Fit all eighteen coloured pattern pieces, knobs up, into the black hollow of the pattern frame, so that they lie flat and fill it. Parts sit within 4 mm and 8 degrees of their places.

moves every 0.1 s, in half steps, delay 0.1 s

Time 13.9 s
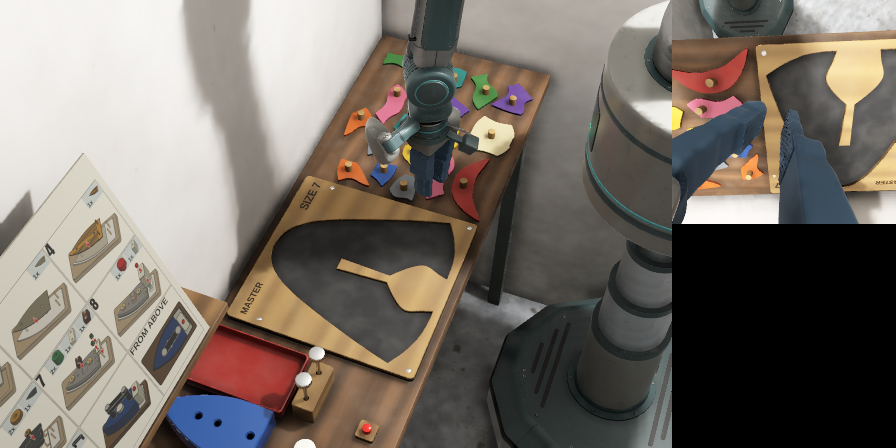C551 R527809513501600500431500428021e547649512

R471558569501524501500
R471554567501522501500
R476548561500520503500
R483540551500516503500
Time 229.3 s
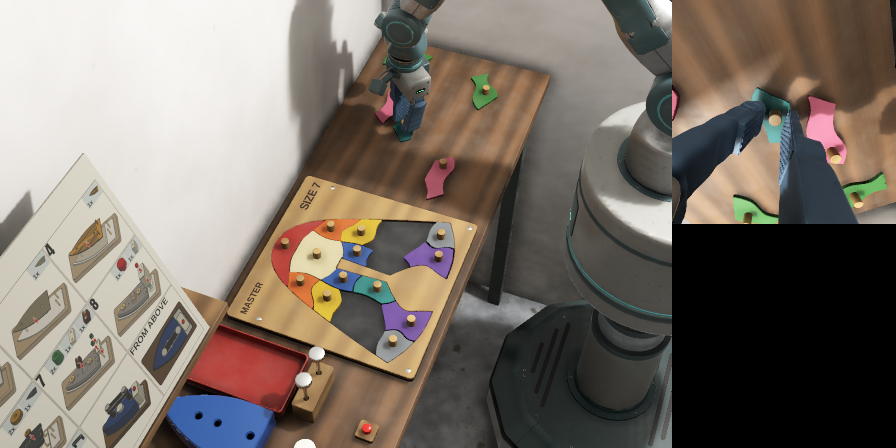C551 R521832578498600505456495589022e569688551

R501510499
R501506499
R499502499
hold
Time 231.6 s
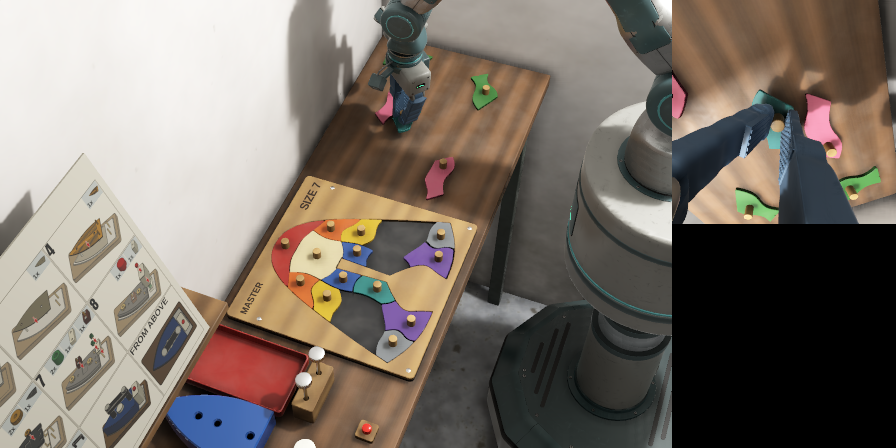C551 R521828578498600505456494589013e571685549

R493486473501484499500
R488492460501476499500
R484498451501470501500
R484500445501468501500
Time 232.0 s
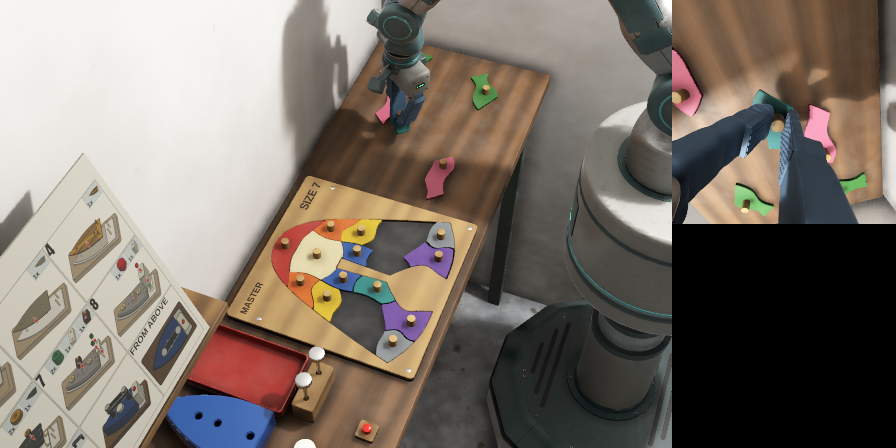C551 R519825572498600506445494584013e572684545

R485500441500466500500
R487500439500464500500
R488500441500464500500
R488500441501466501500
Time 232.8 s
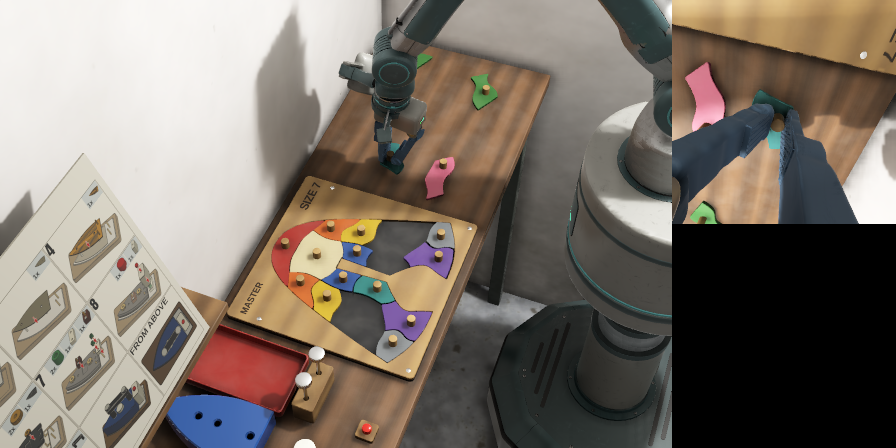C551 R512826546495600507411492545013e568683532

R491496438499464501500
R497496438501466501500
R497498438501466501500
R497498438499466501500
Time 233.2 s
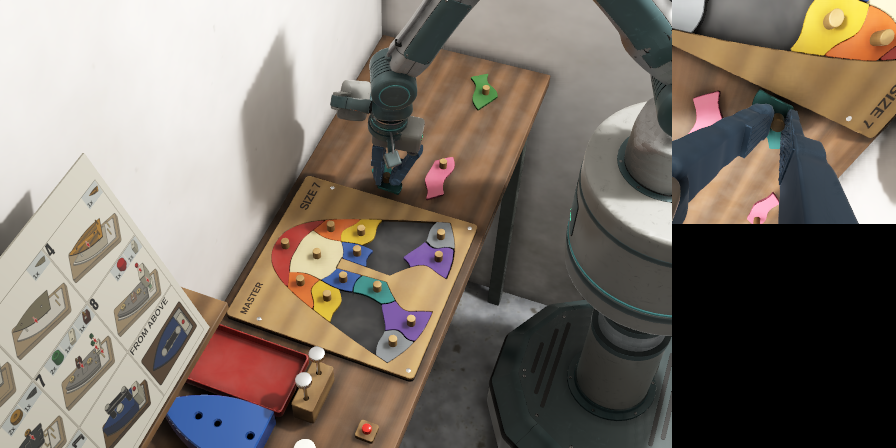C551 R510826533493600506402492519013e568682524

R498498439499464501500
R498498439500464500500
R497498441501466501500
R497498441500466503500
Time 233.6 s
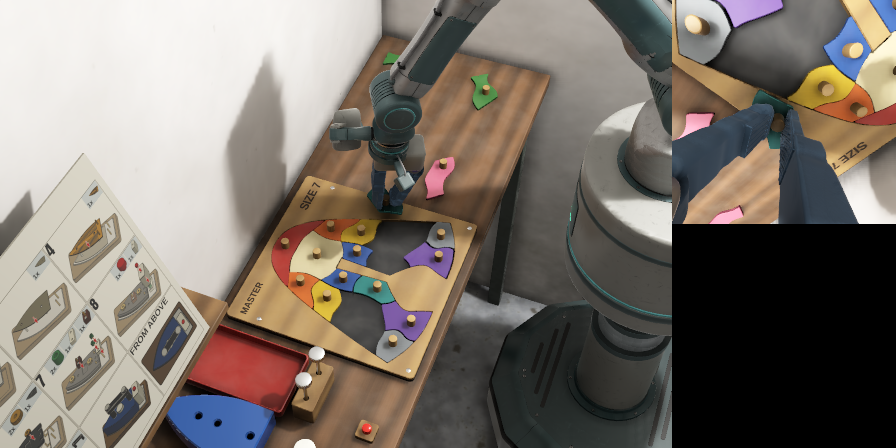C551 R509826519491599505401491492013e568682517

R497496441499464501500
R500496441499464501500
R500498441499466501500
R500498441499466501500
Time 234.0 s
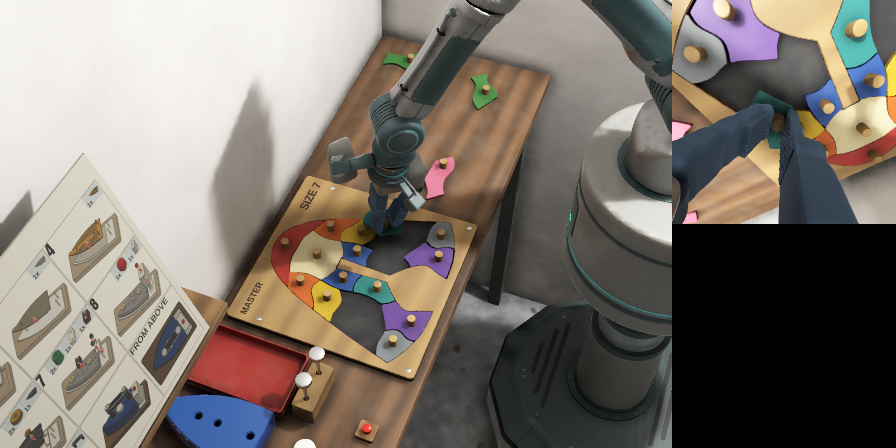C551 R508826506489599502407490466013e568683511

R502496446500470503500
R505496455500474503500
R505498469499482501500
R503502480499488501500
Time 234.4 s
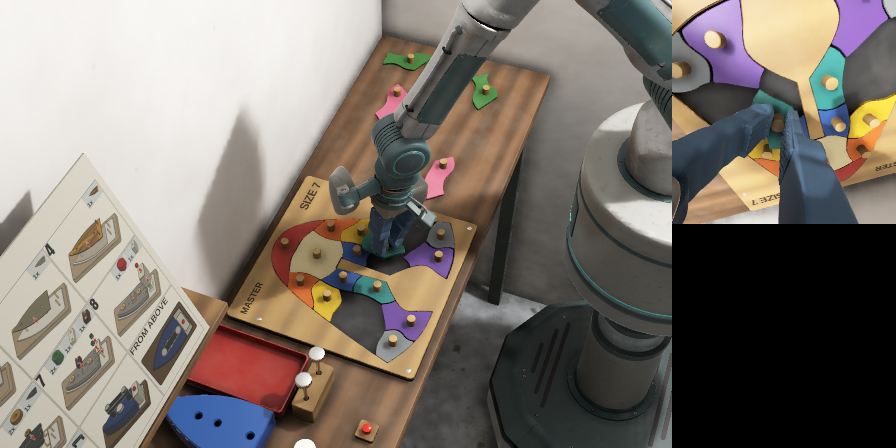C551 R508826494487599500417489445013e569683505

R501506493
R501510499500498500500
R501512501
R501510501
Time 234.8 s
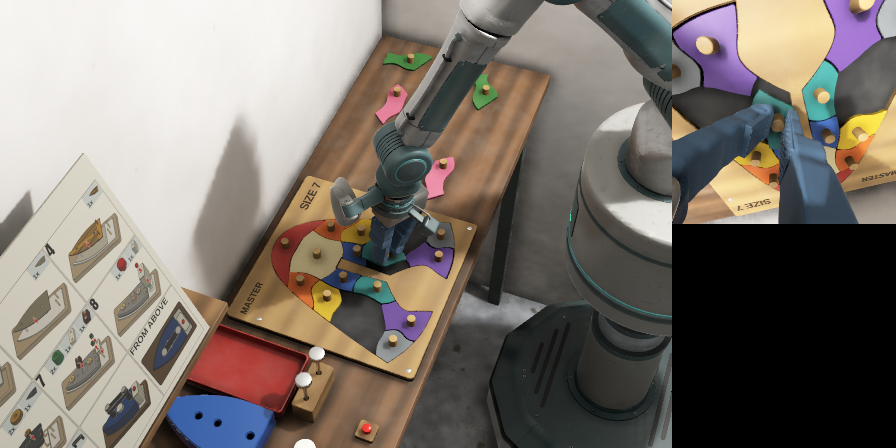C551 R508828491487599499420489441013e567684504

R503506503
R501502501
R503500500
hold
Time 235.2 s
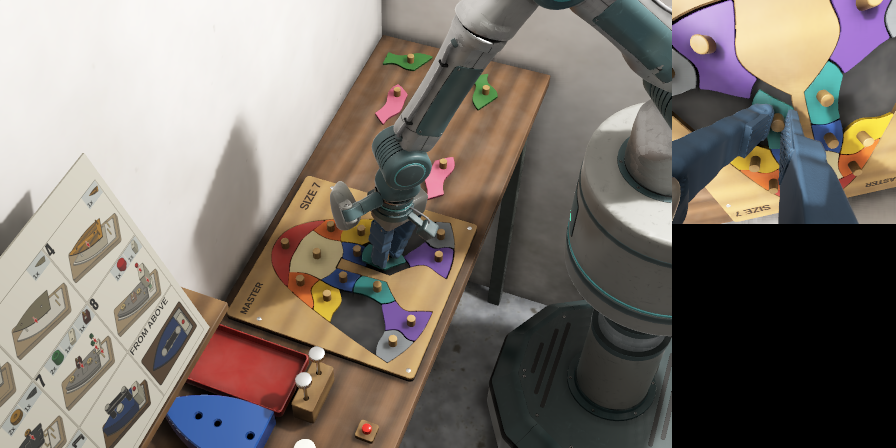C551 R508830491487599499420489440013e566685503

hold
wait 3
R503498503
hold
hold
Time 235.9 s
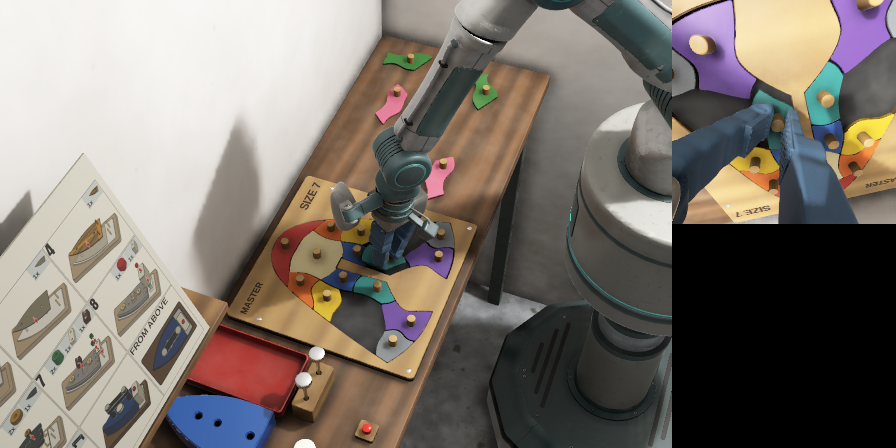C551 R508830491487599499420489440013e566685503

R501496501
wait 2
R504498501
hold
R504500501
R504502501
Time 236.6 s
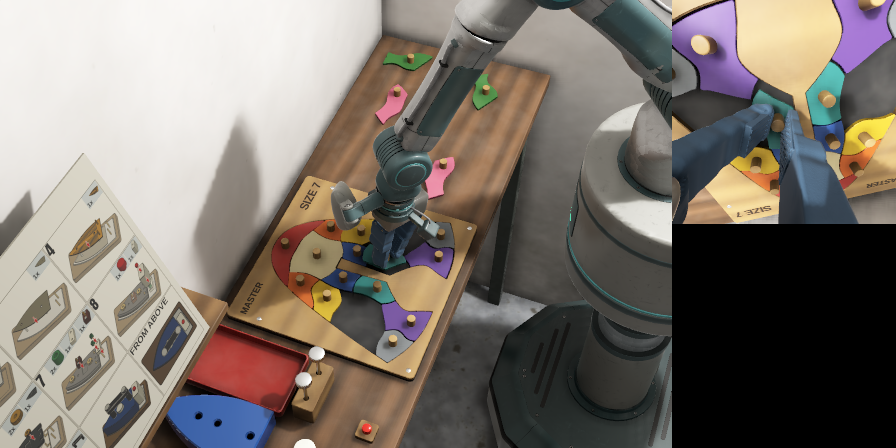C551 R508830491487599499420489440013e566685503

R504502501
R503502500
hold
R504500499
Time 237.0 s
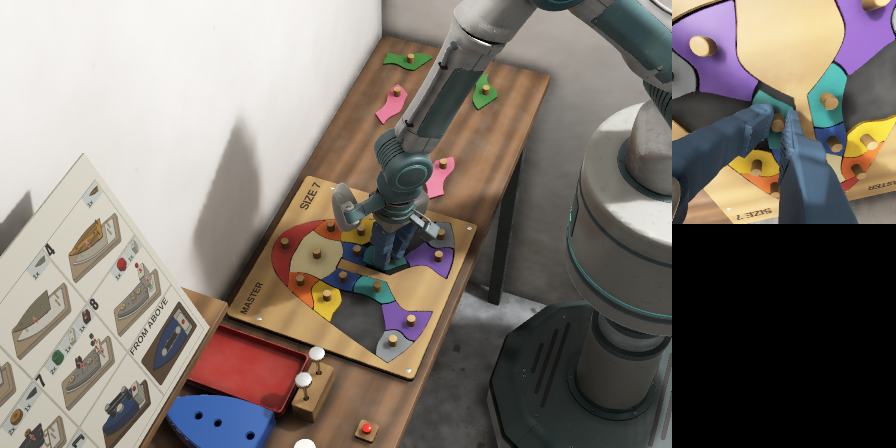C551 R508831491487599499420489441013e565686503

R507498499
R507496499
R506496497
R506498497
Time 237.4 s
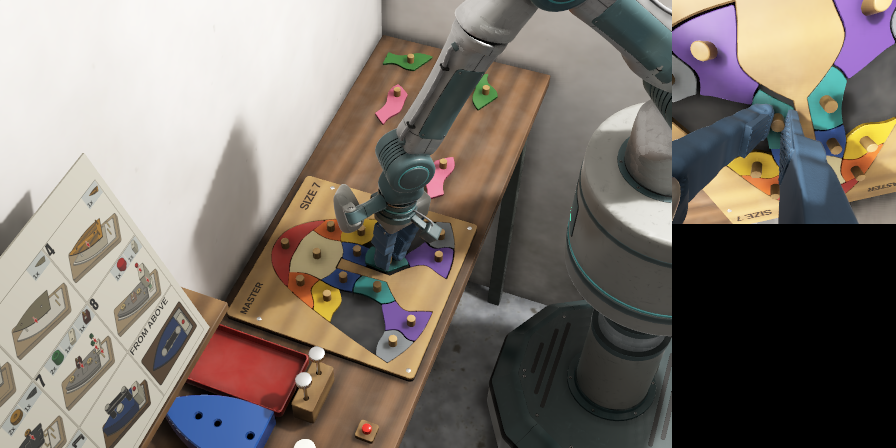C551 R509831491487599499420489440013e566686503

hold
R503498497
hold
hold
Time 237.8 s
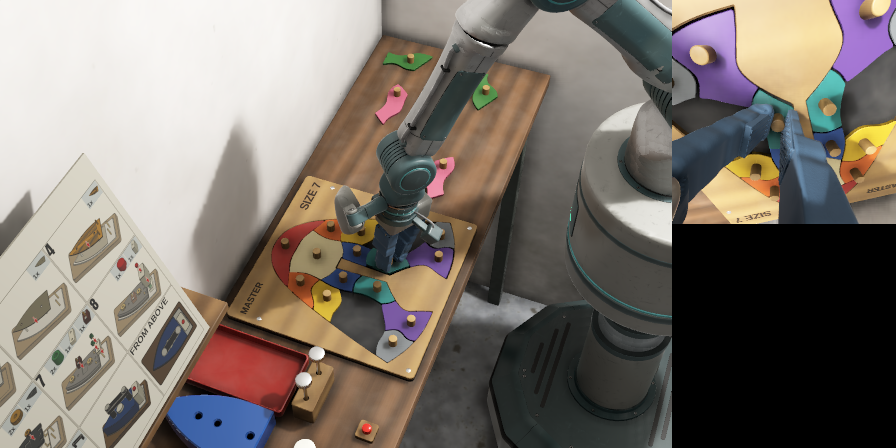C551 R509831490487599499420489441013e566686503

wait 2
R503498503
R504498504500500497500
hold
R504500501499500496500
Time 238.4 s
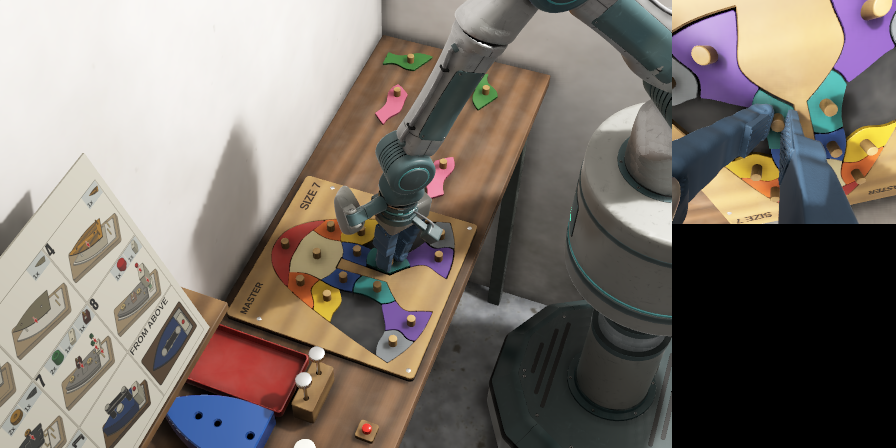C551 R510831491488599499420490440013e566686503

R504500501497500494500
R501500501497500494500
R501500501497500494500
R503500500497500494500
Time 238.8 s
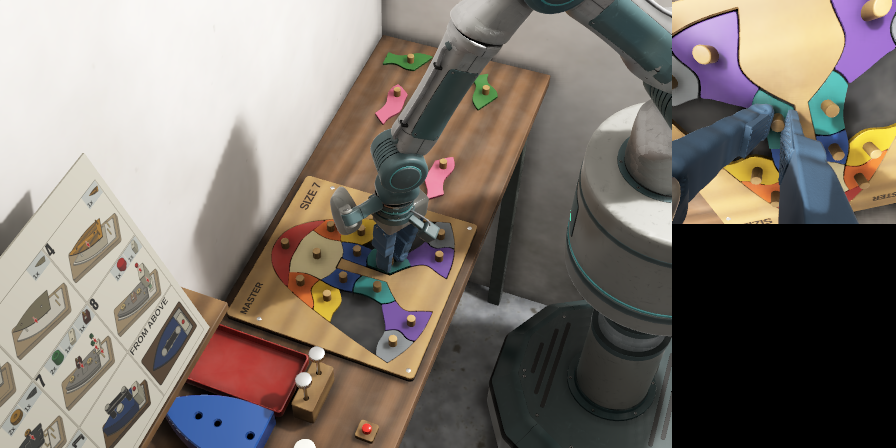C551 R510832491492600498420492441013e564687503

R501500501497500494500
hold
R503498500497500497500
R503498500
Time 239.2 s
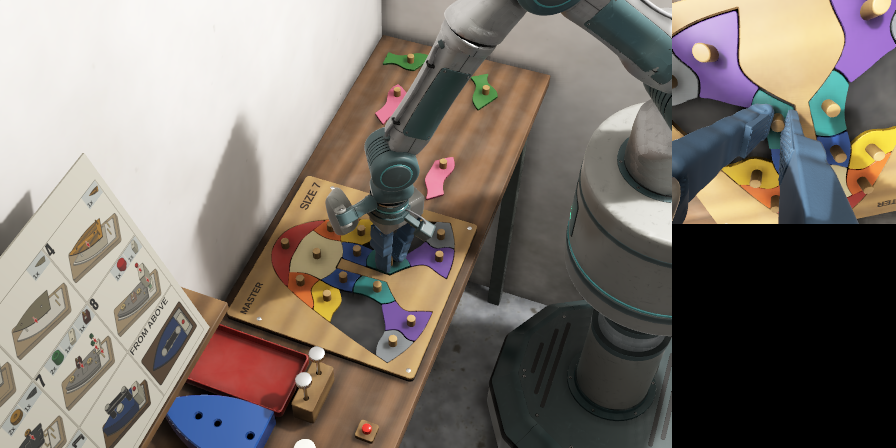C551 R510833491496600496420494441013e563688504

hold
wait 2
R501498499
R500500497500500500515
R500500497500500500507
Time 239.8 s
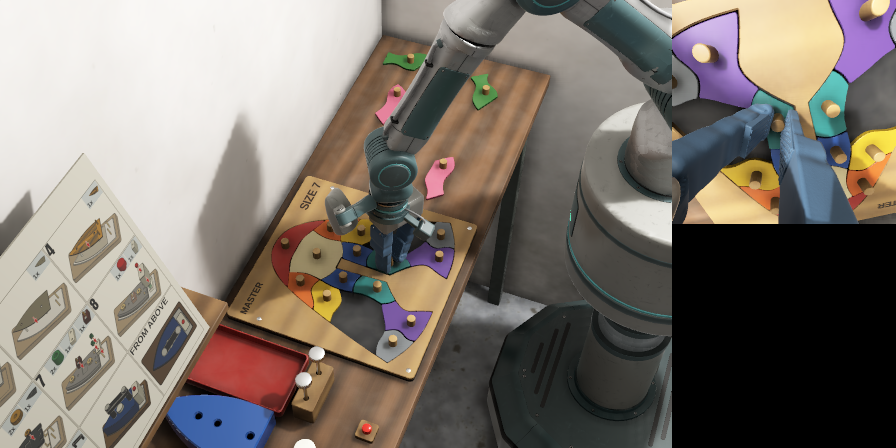C551 R510833490496600495420494441013e563688504

hold
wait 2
R503496500
R500494500
R501486501
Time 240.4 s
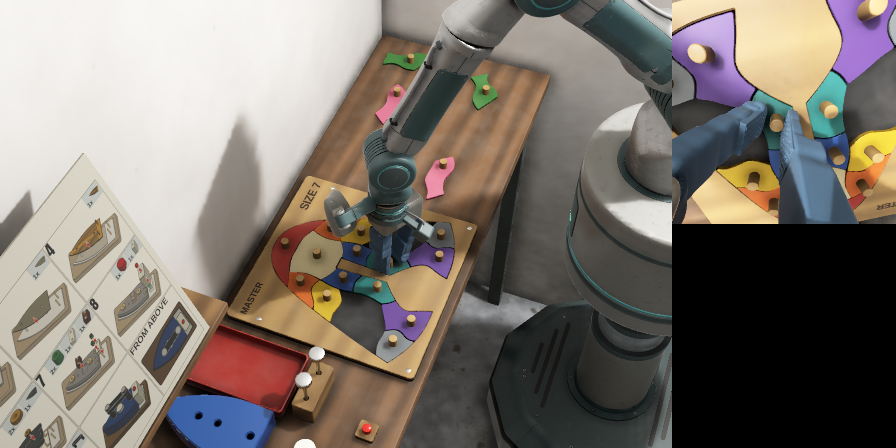C551 R509833490497600495420494441020e562688504

R504478501
R504470501
R501468501
R501478501
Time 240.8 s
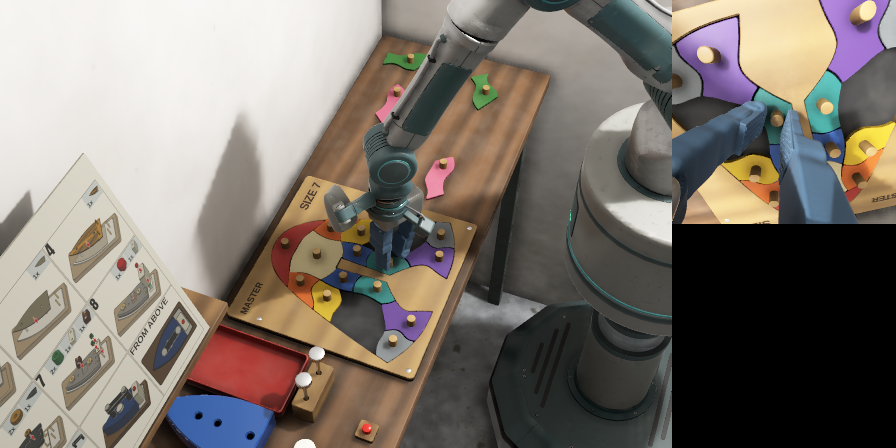C551 R510829490496600495420494441020e565686504

hold
hold
hold
R503490514500504500505
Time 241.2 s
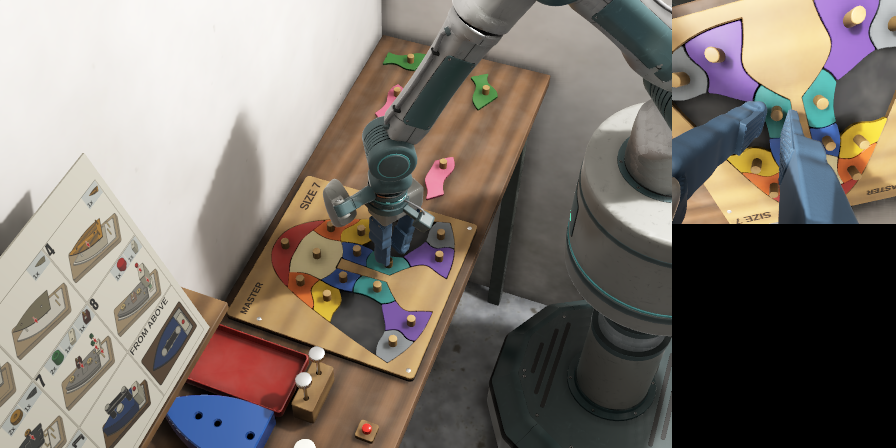C551 R509827490497600495420494441020e566685505

R504484530500506500500
R510486549500510500500
R516492566500516500500
R522496586501520501505
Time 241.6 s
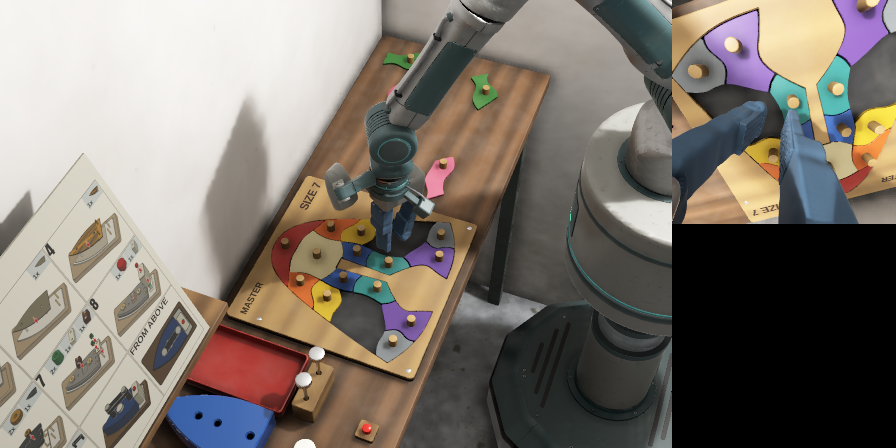C551 R511825498496600495416495446020e568683508

R528498597501522501505
R530498600501522499497
R532496602501522499500
R533498600503524500500
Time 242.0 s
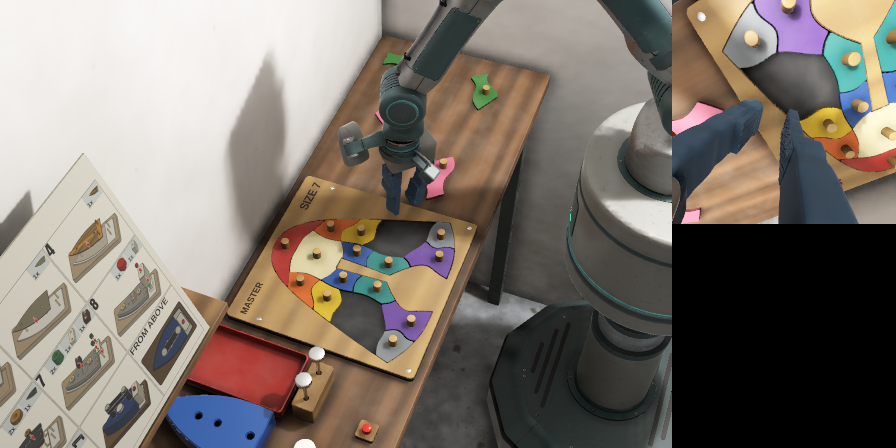C551 R516825519496600496408494460022e570680519

R537500599503524500500
R542502597503522500500
R544500594503522500500
R543498590503524500500
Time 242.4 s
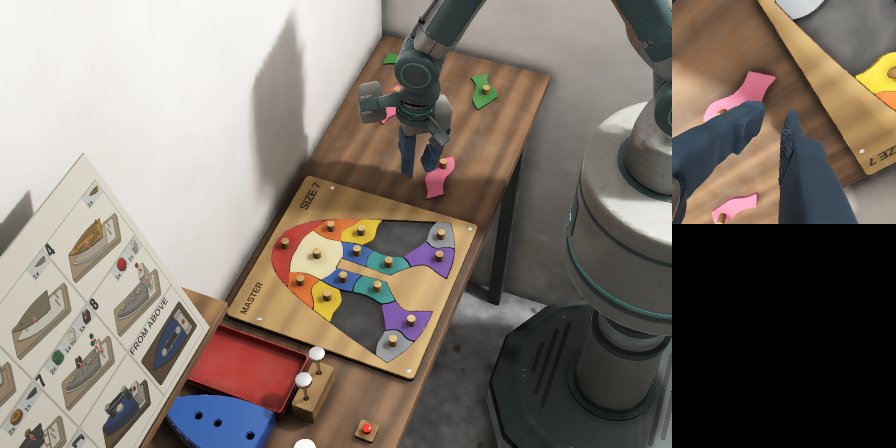C551 R524825540495600497403494477022e574678530

R543496587501524499500
R546496587501522499500
R551498587503522500500
R556498586503524500500
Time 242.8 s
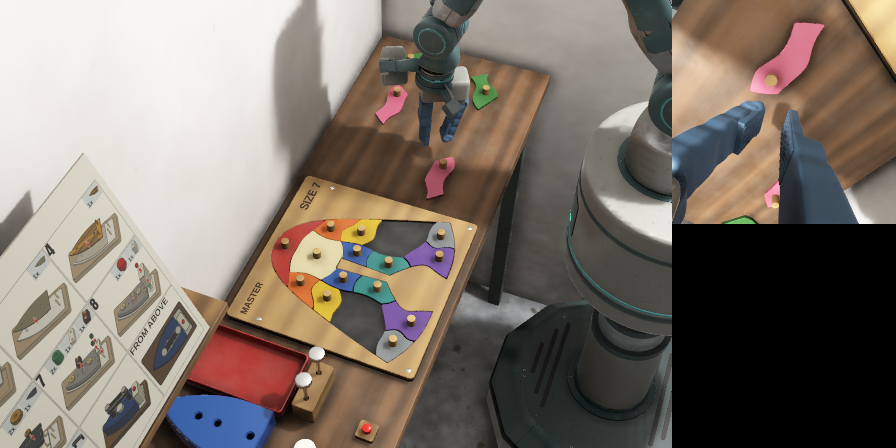C551 R534825559495600498400494494022e579677541

R556496583503524500500
R557496584501522499500
R557498584503522497500
R559500580503522497500
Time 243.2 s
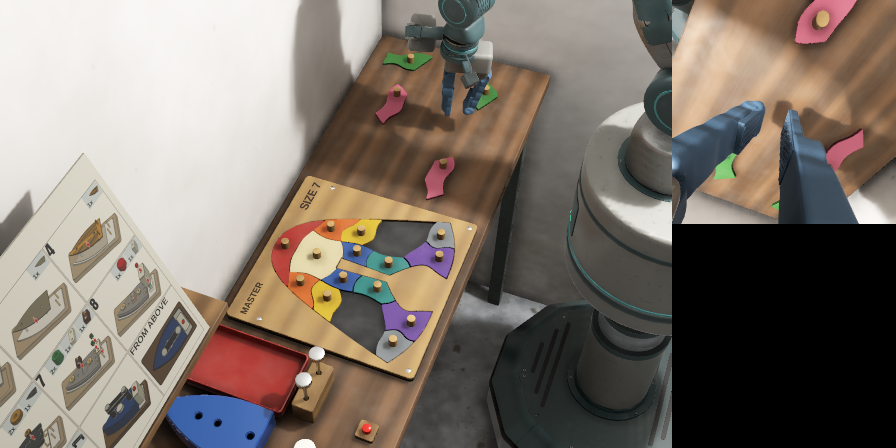C551 R546824578494600499401494512022e586676551

R558500575503522500500
R554500568503520500500
R548500556503518497500
R534502539503514497500
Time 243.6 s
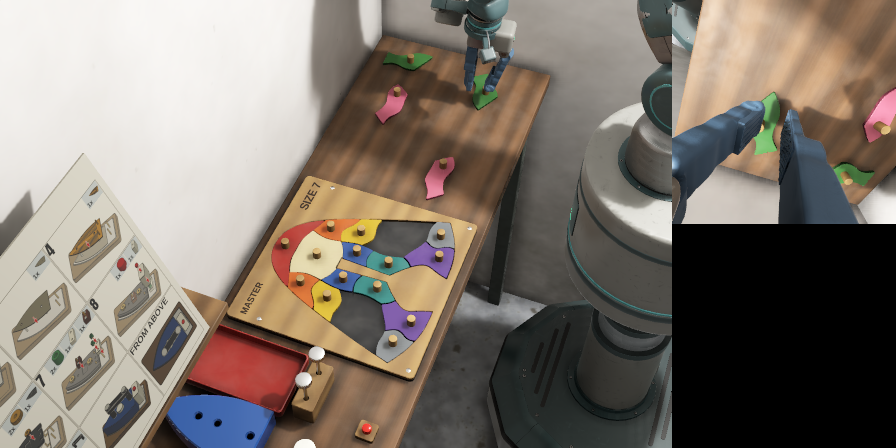C551 R558825594494600501404494527022e592677559

R523506522501508499500
R513512510
R504514504
R500512500
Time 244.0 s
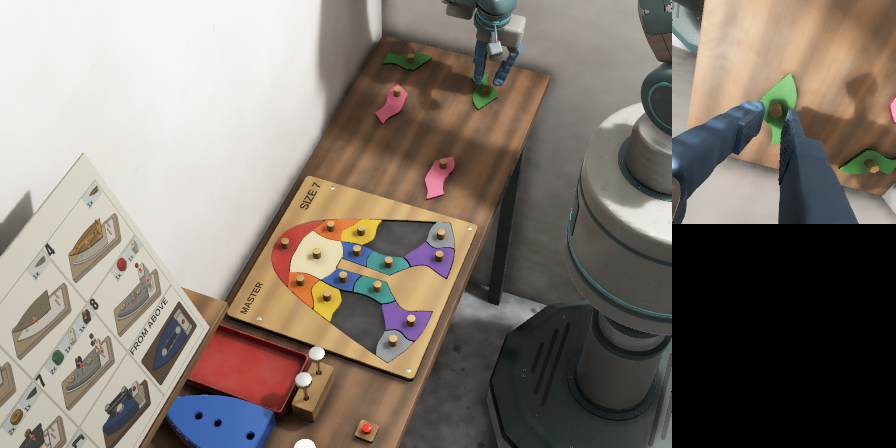C551 R562827599495600501405495532022e594678564

R500510497
R500506497
hold
hold
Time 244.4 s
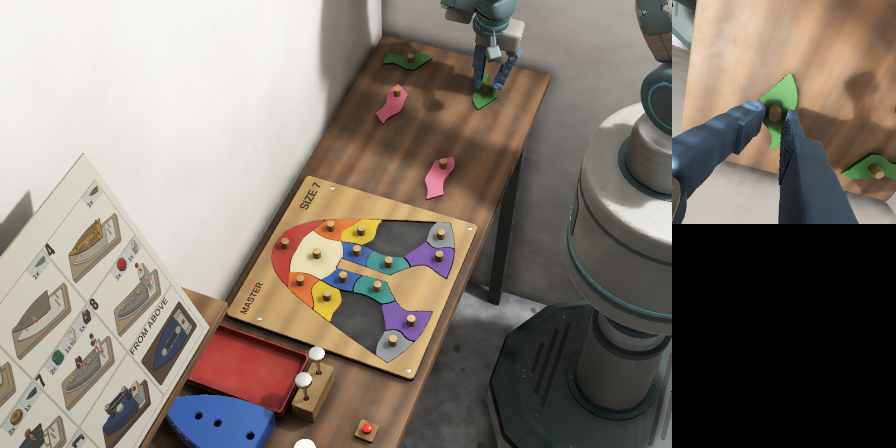C551 R562829599495600502405495532022e592680565

R501498499
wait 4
R500498494
hold
hold
R500498497
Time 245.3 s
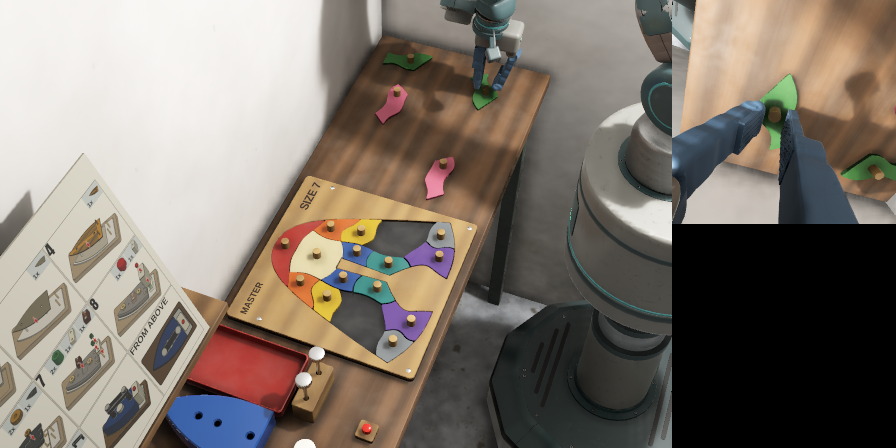C551 R561830599495600502405495532022e592680565

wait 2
R503500497
R503502497
R503506497
R503508497
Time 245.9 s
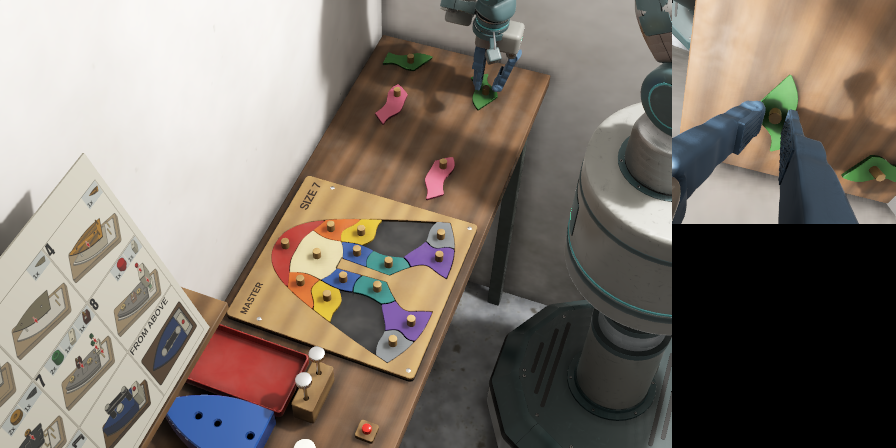C551 R562830598495600502405495532022e592680566

R500510497
R499510499
R499508499
R501508499
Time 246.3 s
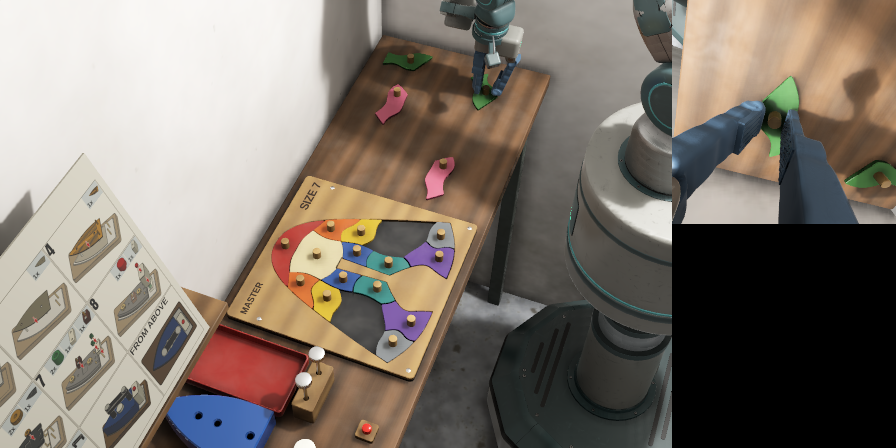C551 R561833598495600502405495532022e590682567

R501506499
R500504497
hold
hold
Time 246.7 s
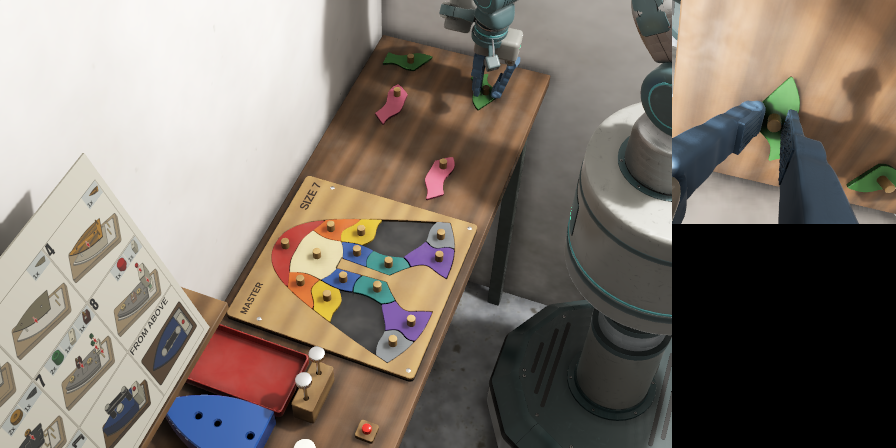C551 R561835598495600502405495532022e589683568

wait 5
R501498499500500500488
hold
hold
hold
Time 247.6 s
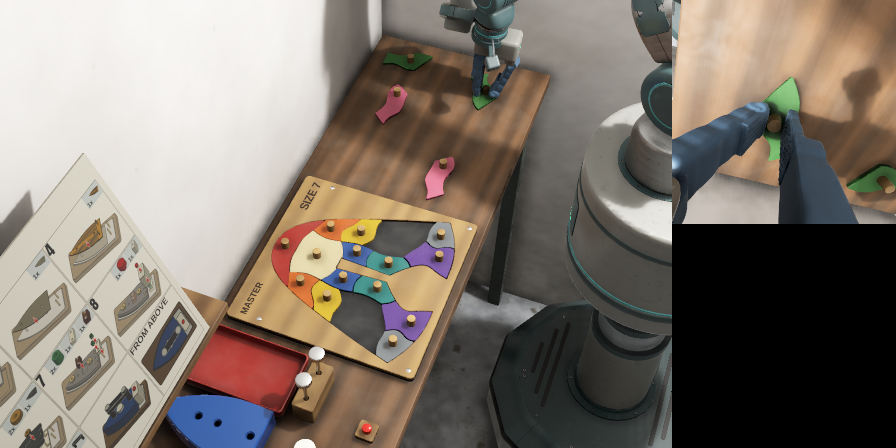C551 R561835598495600502405495532014e590683568

R500498497
R500498497501500501496
hold
hold
